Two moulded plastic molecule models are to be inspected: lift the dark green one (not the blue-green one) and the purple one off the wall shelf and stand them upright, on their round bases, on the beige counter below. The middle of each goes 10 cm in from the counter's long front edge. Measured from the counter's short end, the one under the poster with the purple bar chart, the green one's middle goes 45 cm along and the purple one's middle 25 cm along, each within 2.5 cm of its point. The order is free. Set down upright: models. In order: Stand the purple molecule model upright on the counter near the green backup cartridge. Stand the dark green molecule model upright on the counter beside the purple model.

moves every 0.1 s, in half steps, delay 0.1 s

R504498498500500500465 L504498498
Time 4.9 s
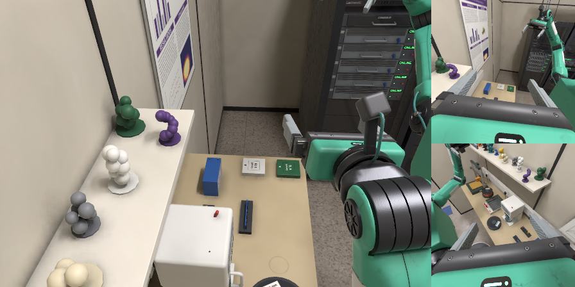C539 R581579481444553436420488559110e677612537 L539581360497520598599512501110e553655272

R496510502498502502500
R484528512494506504500
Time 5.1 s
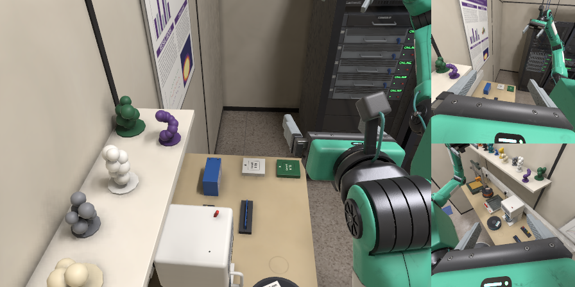C539 R580579481444552436421488559077e677613538 L539581360497520598599512501110e553655272

R468550524488512508500
R456570533486516510500
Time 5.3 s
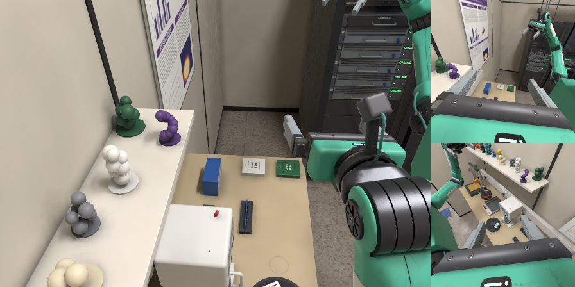C539 R577584483440548436423488563075e676620541 L539581360497520598599512501110e553655272

R449582539484518510500
R445586541482518512500
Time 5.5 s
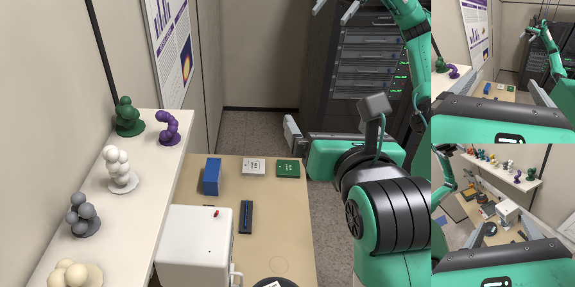C539 R571593488434542437428489569075e673632545 L539581360497520598599512501110e553655272

R443588537482518512500
R442586531482520510500e410678513
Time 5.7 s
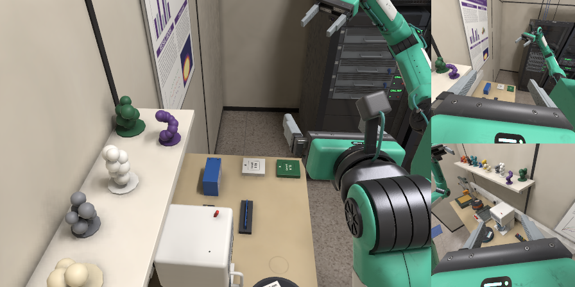C539 R565603492428534439433491574075e665651549 L539581360497520598599512501110e553655272

R434582521484522508500
R426578511486522506500
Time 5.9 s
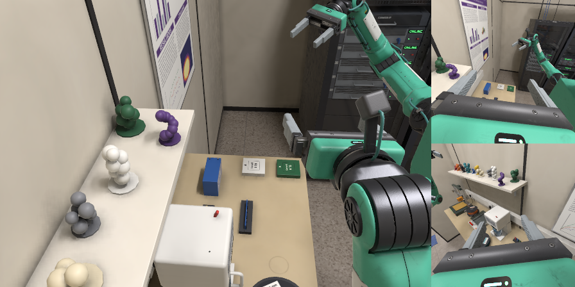C539 R557612496423528443440495580075e656667548 L538581361497521598599511501110e553655272

R434556497490518504500
R450532485494514502500
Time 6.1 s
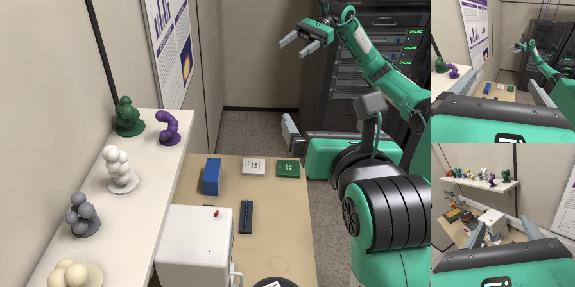C539 R549619496418524447445497584075e655673548 L538581360497520598599511501110e553655272

R462516481496512498500
R464514482498510498500e516442508
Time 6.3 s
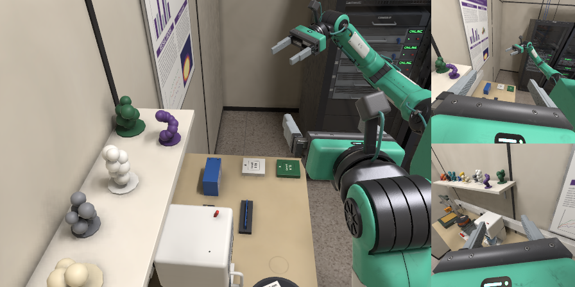C539 R543622493416524451450500586075e656668548 L539581360497520598599512501110e553655272

R464514484498508498500e466498500
R462506477500508496500e420536493 L500500498
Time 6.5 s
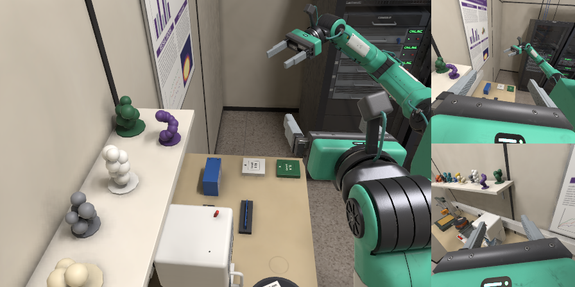C539 R540623492415524453451500587075e654667548 L539581360497520598599512501110e553655272

R458500467500508494500e396538487
R459494461502508494500e392528481
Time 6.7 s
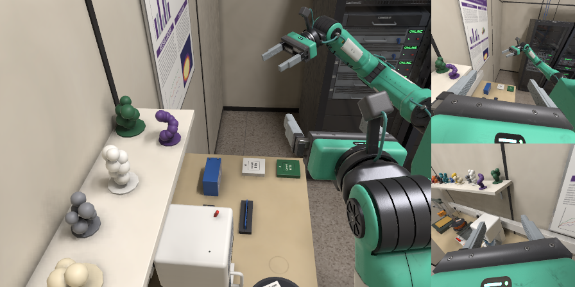C539 R535623489414526455454501589075e644671547 L539581360497520598599512501110e553655272

R461492457502508492500e394518477
R453484443502508490500
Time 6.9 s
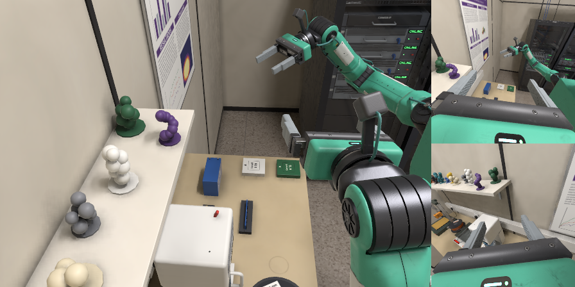C539 R530623485414529458457502590075e632673545 L538581360497520598599511501110e553655272

R441478425504508488500
R433472415506510486500
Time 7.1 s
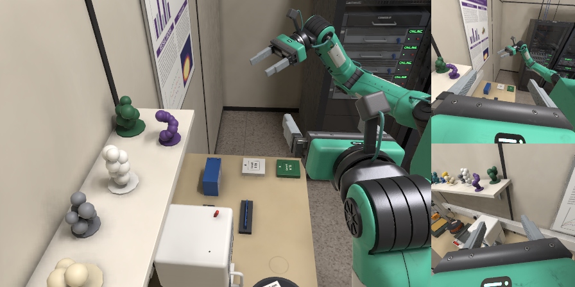C539 R524621477414533461459503591075e618671541 L539581360497520598599512501110e553655272

R431472413506510484500e369446440
R431472415506510484500e381440434
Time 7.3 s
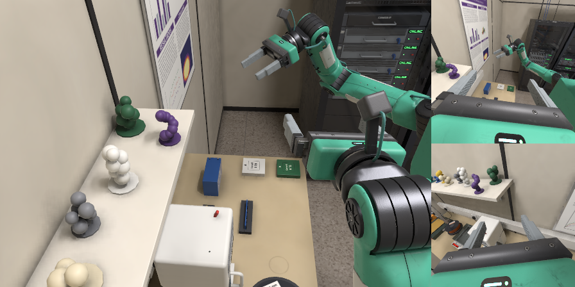C539 R516618468415539465463503593075e603665534 L539581360497520598599511501110e553655272

R435472419506510484500e393440429
R437472419506510484500
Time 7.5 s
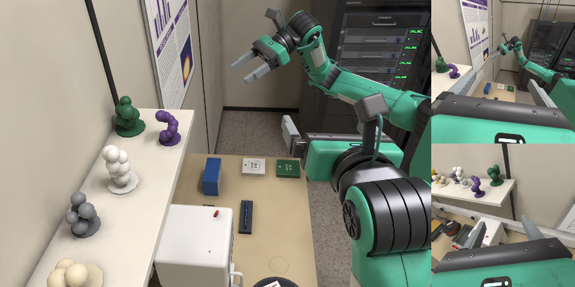C539 R508615459416545469467503594075e592659527 L538581360497520598599511501110e553655272

R435470419506510486500
R433474419506508486500
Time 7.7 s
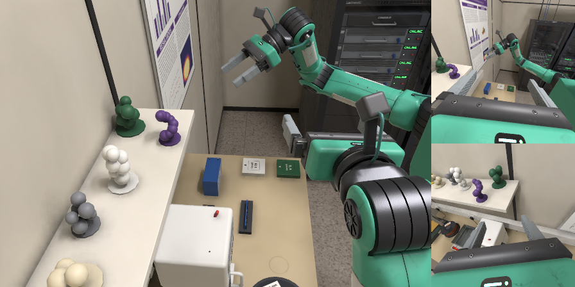C539 R501612450418551473470502595075e582652518 L539581360497520598599512501110e553655272

R431474419506508484500
R431476419504510484500
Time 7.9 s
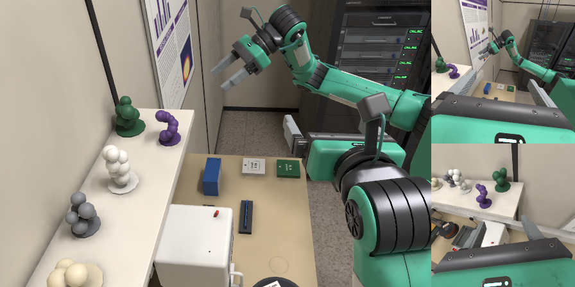C539 R493609442421556477473501596075e574645508 L539581360497520598599512501110e553655272

R433476419504510484500
R437476423504510486500
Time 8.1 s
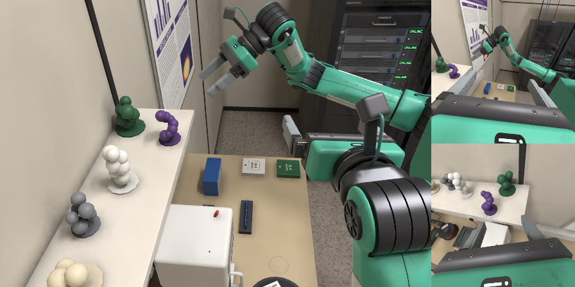C539 R484606430424563482478501598075e568637497 L538581360497520598599511501110e553655272

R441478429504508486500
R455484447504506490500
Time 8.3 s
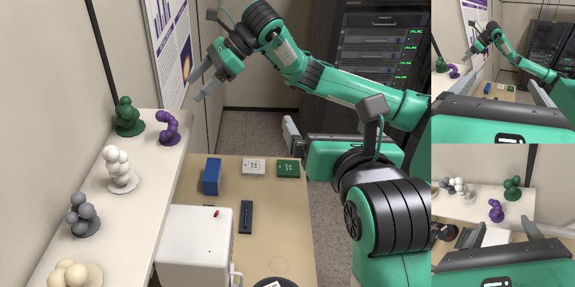C539 R477604422427567486481500598075e564630485 L539581359497520598599512501110e553655272

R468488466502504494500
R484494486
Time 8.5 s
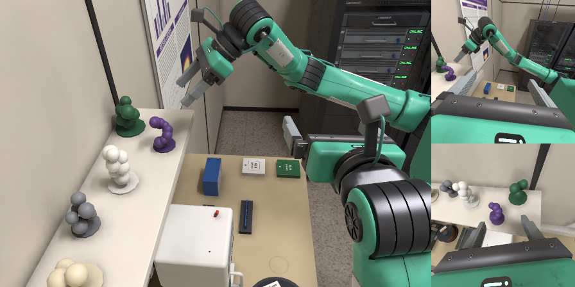C539 R475603419428568487482499598075e563626478 L539581359497520598599511501110e553655272

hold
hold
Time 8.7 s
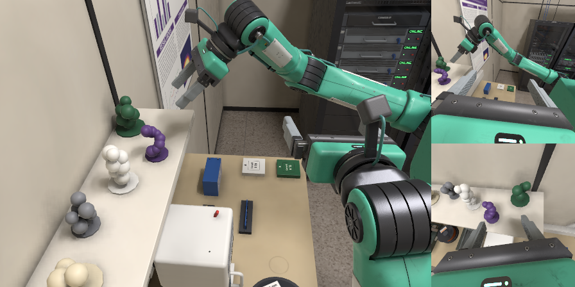C539 R474603419428568487482500598075e563626477 L539581359497520598599511501110e553655272

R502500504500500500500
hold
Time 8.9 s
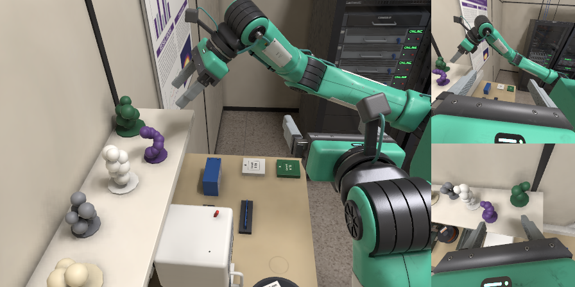C539 R474603419428568487482500598075e563626477 L539581360497520598599512501110e553655272

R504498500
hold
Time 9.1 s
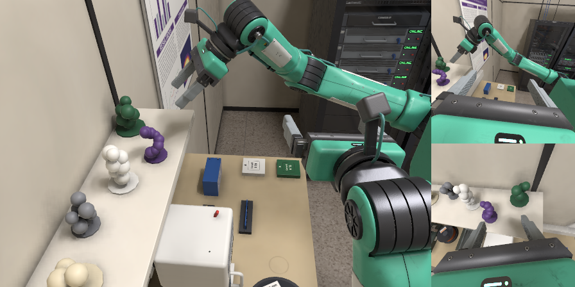C539 R474603419428568488482499598075e563626477 L539581359497520598599512501110e553655272

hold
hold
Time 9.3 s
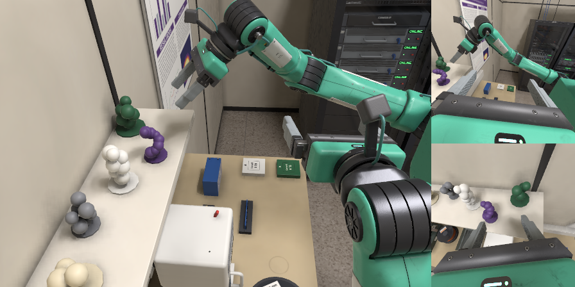C539 R474603419428568488482499598075e563626477 L539581359497520598599511501110e553655272

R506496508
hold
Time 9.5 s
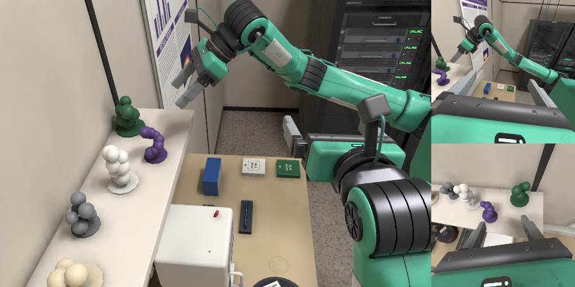C539 R474603419428568487482499598075e563626477 L539581360497520598599511501110e553655272

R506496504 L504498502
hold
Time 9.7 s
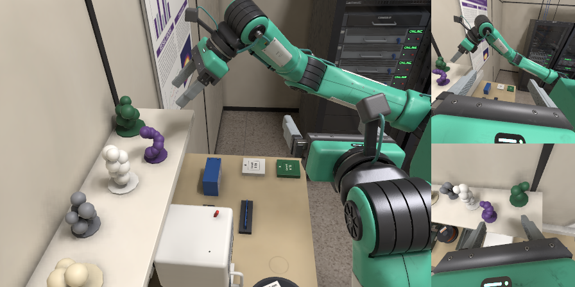C539 R474603420428568487482499598075e563626477 L539581360497520598599512501110e553655272

hold
R490506488
R476514474498498500500
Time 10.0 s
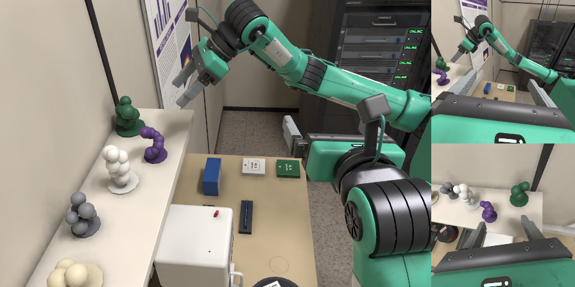C539 R474603419428568487482499598075e563626476 L539581359497520598599512501110e553655272

R461522455498496500500
R451526447500494502500
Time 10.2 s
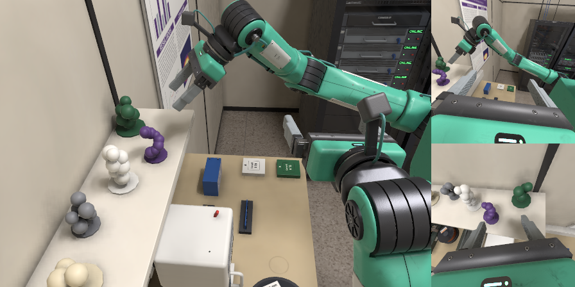C539 R470605416428568486481500598075e561626472 L539581360497520598599512501110e553655272

R447530443500494502500
R447532447498496504500
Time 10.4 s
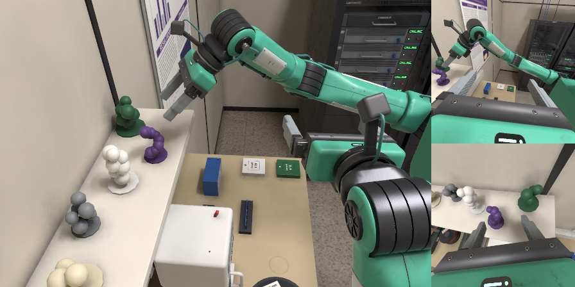C539 R462609408429568484478500598075e560626465 L538581359497520598599511501110e553655272

R454532463
R462534481
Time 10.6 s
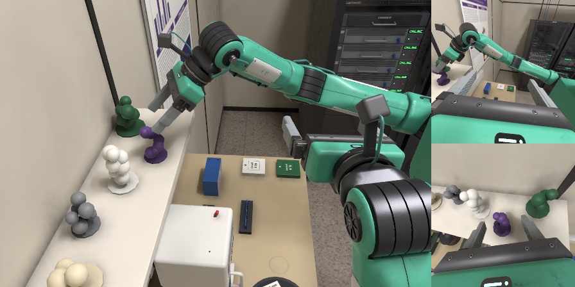C539 R457613403428568483478501597075e559627460 L538581359497520598599511501110e553655272

R470528496
R478522498
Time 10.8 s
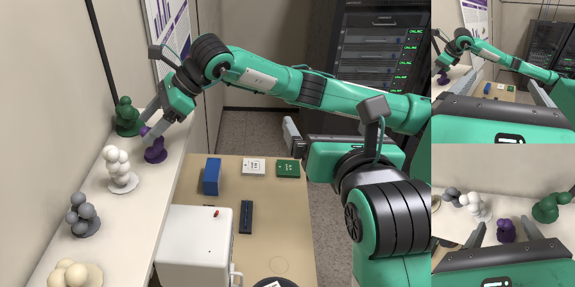C539 R454616402428567483478501597075e558628457 L539581359497520598599511501110e553655272

R490510500
R500502500
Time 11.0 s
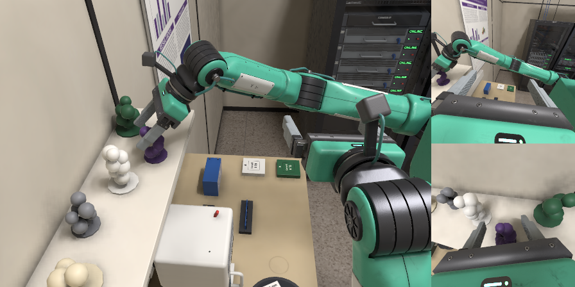C539 R451618401428567483478501597075e558628455 L539581360497520598599511501110e553655272

hold
hold
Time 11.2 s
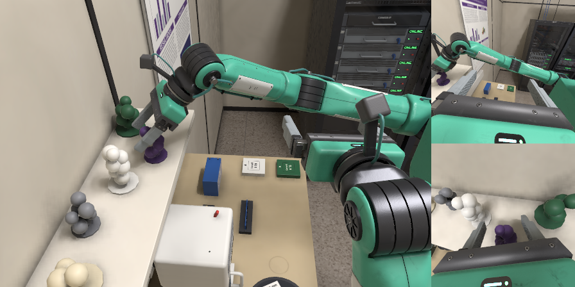C539 R451618401428567483478501597075e558628455 L539581359497520598599511501110e553655272

R504498504500500500460
R504498504500500500460
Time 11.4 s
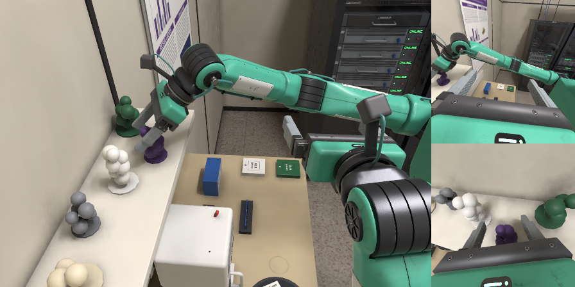C539 R451618401428567483478501597075e558628455 L539581359497520598599512501110e553655272

R504498502500500500460
R506498502500500500460
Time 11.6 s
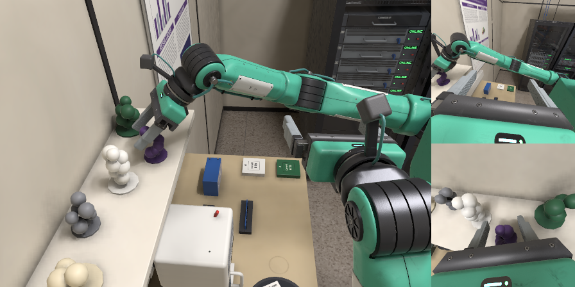C539 R451618401428567483478500597039e558628455 L539581359497520598599512501110e553655272

R506498502500500500490
R504498504500500500490
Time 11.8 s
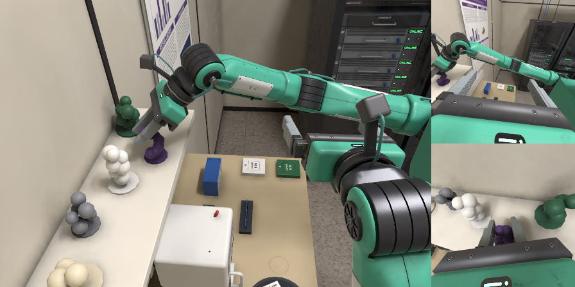C539 R451618401428567483478500597033e558628455 L539581359497520598599511501110e553655272

R504494504500500500490
R508480504
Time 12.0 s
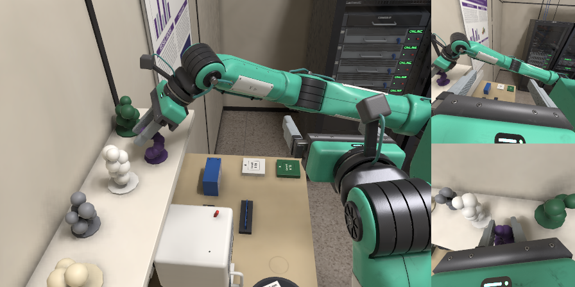C539 R451618401428567483478500597033e558628455 L539581359497520598599511501110e553655272

R516462504
R532454506
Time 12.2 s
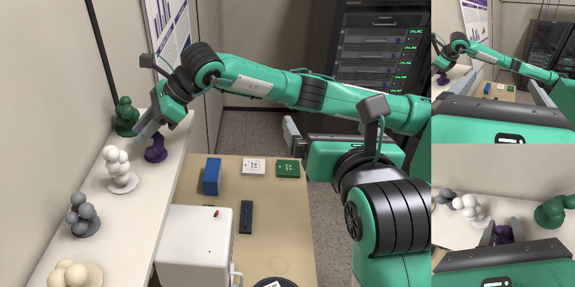C539 R451615401428567483478500597033e559626455 L538581359497520598599511501110e553655272

R544456511
R544466515
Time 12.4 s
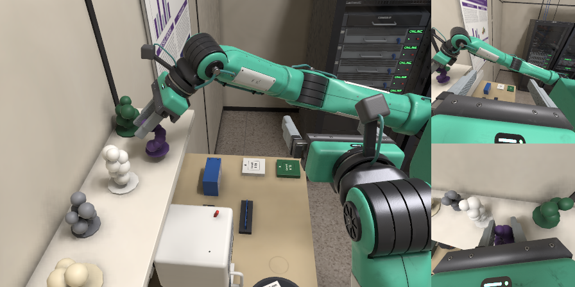C539 R455611402428567483478500597033e559624457 L539581359497520598599511501110e553655272

R536478514e500504514
R522490508
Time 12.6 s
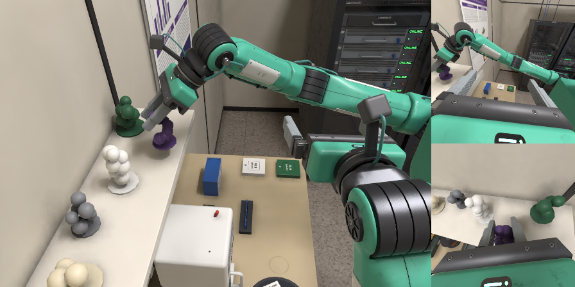C539 R459607403428567483478500597033e560624460 L539581359497520598599512501110e553655272

hold
hold
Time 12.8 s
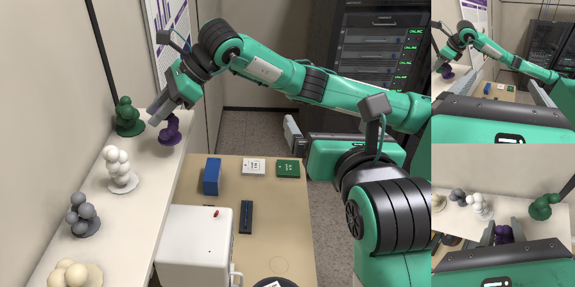C539 R460607404428567483478500597033e560624460 L539581360497520598599512501110e553655272

R504498500
hold
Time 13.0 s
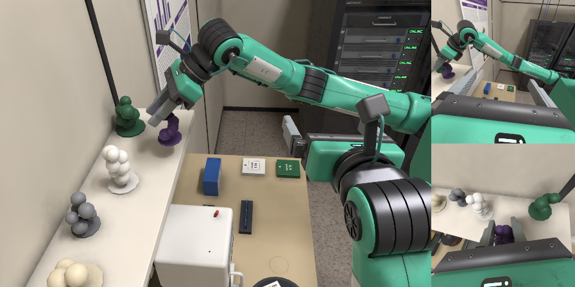C539 R460607403428567483478500597033e560624460 L538581359497520598599511501110e553655272

hold
hold
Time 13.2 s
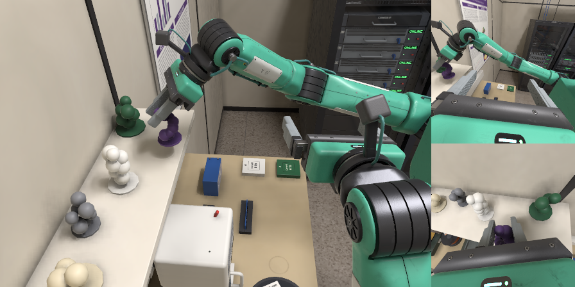C539 R460607403428567483478500597033e560624460 L539581359497520598599511501110e553655272

R506498504
hold
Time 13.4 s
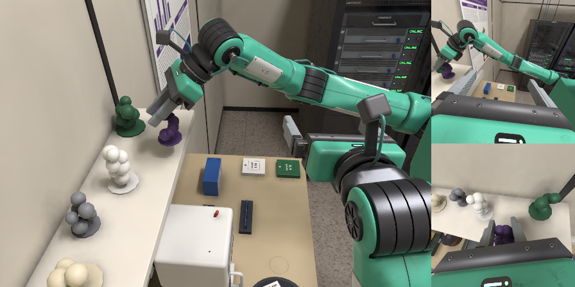C539 R460607403428567483478500597033e560624460 L539581360497520598599512501110e553655272

hold
hold
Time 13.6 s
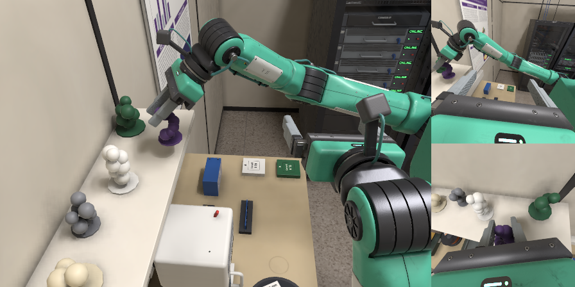C539 R460607403428567483478500597033e560624460 L539581359497520598599511501110e553655272

R526498510 L504498502500500500481
R552498521
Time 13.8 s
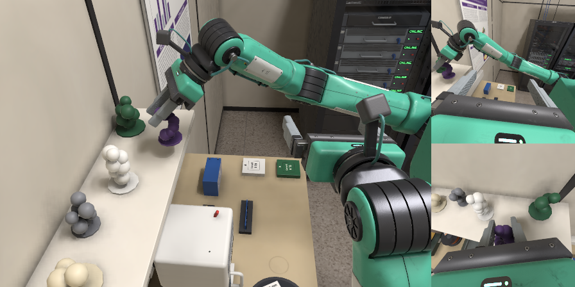C539 R462607404428567483478500597033e560625462 L538581359497520598599511501098e553655272

R580500533
R599502541
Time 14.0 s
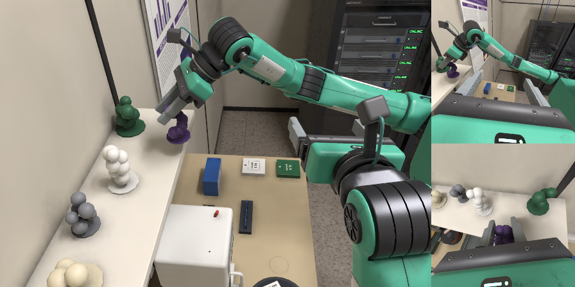C539 R470607407427567484478500598033e560628470 L538581359497520598599511501091e553655272

R607506545
R605514547
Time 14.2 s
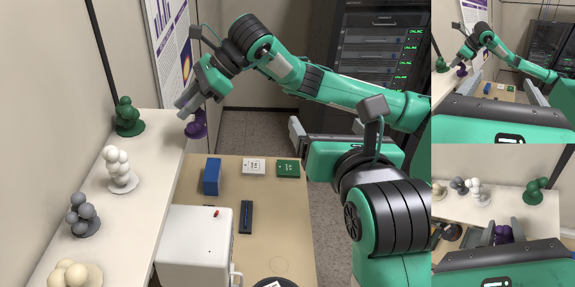C539 R481608411427567483478500598033e562631479 L539581360497520598599511501091e553655272

R595532553
R581554561
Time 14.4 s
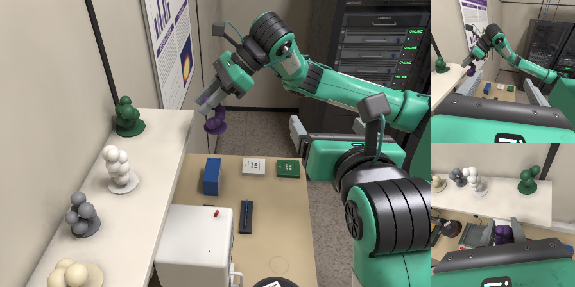C539 R493612418427567483478500597033e564635488 L539581359497520598599511501091e553655272

R561572567500502498500
R545582569
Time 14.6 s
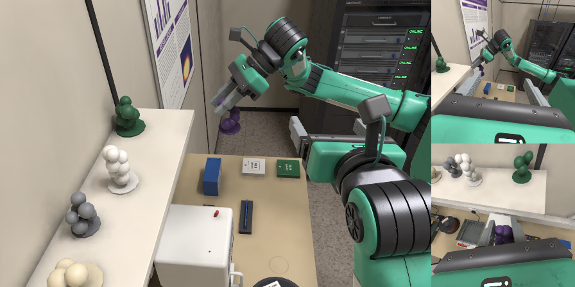C539 R499620425427567484479500598033e567642497 L539581359497520598599511501091e553655272

R535588568500502498500e535576568
R533590570500502498500
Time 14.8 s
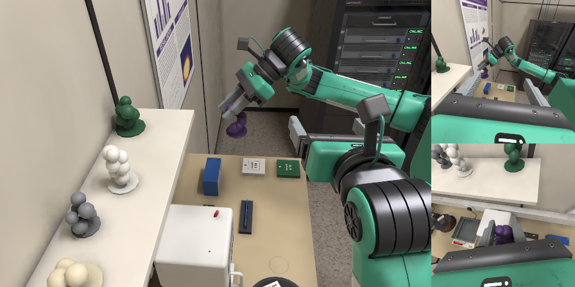C539 R501628430427567484479500598033e571649505 L538581360497520598599511501091e553655272

R533588568500504498500
R535586566
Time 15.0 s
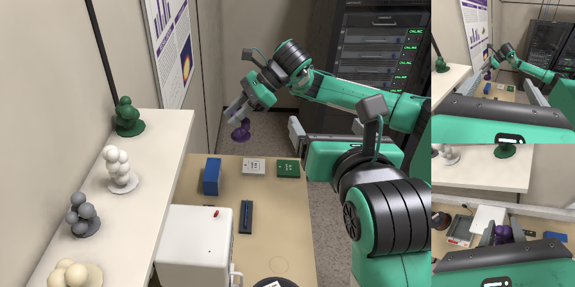C539 R504637438427567485480500598033e577657512 L538581360497520598599511501091e553655272

R535590566500502500500
R531588566500502500500
